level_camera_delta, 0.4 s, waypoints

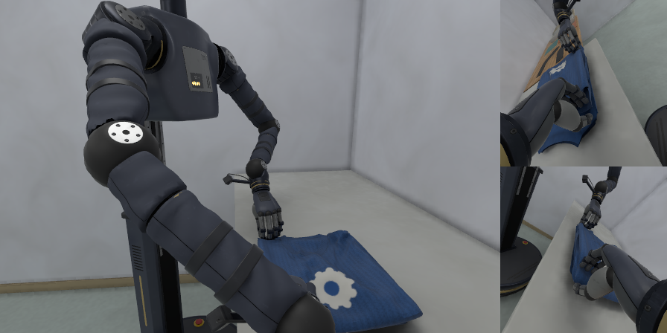R 53 395 412, 3 94 34, 8 -34 94, 35, tips 15 22 124, 21 72 125, 4 72 125, -13 72 121, -27 74 109. L 32 392 728, 3 99 -13, -23 14 96, 22, tips 15 -28 124, 21 -66 125, 4 -65 125, -13 -67 121, -28 -69 109. Base. Camera 447, 0 23 97, 100 2 0

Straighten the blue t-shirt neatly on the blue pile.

R500502501500500500490t500505500i500494500m500496500r500495500l500495500 L500502499500500500491t500497501i500505500m500505500r500504500l501507500 B500500500
